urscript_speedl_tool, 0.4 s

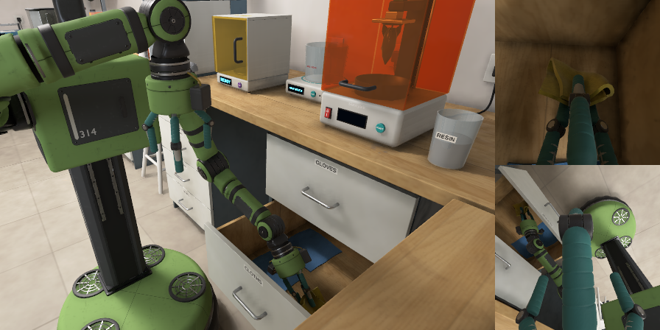R -124 258 525, 0 100 0, -78 0 -62, 102. L 161 762 614, 43 72 -54, -45 -35 -82, 22. Camera 1196, -1 47 88, 100 1 0

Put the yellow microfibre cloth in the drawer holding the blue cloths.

speedl(in_tool([0.000, 0.000, 0.000, 0.00, 0.00, 0.00]), a=5) # right
rq_move(0) # right
speedl(in_tool([-0.062, -0.034, 0.041, 0.06, -0.06, 0.02]), a=5) # left
rq_move(203) # left
